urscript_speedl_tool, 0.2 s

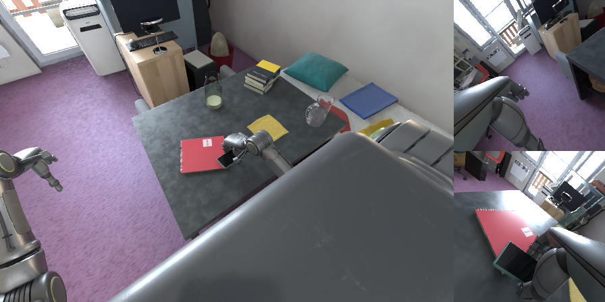R 26 769 502, -3 100 4, -63 -5 78, 65, tips 17 13 148, 25 95 149, 5 96 149, -15 94 145, -33 92 130. L -607 610 323, 0 100 0, 58 0 -81, 114, tips 18 13 147, 25 -124 148, 5 -124 149, -15 -125 145, -33 -123 122. Camera 1593, 0 82 57, 100 0 0

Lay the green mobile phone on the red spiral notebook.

speedl(in_tool([0.115, 0.191, -0.010, 0.04, 0.00, 0.01]), a=5) # right
rq_move(144) # right
set_thumb([0.000, 0.000, 0.000]) # right
set_index([0.000, 0.000, 0.000]) # right
set_middle([0.000, 0.000, 0.000]) # right
set_ring([0.000, 0.000, 0.000]) # right
set_little([0.000, 0.000, 0.000]) # right
speedl(in_tool([0.000, 0.000, 0.000, 0.00, 0.00, 0.00]), a=5) # left
rq_move(0) # left
set_thumb([0.000, 0.000, 0.000]) # left
set_index([0.000, 0.000, 0.000]) # left
set_middle([0.000, 0.000, 0.000]) # left
set_ring([0.000, 0.000, 0.000]) # left
set_little([0.000, 0.000, 0.000]) # left
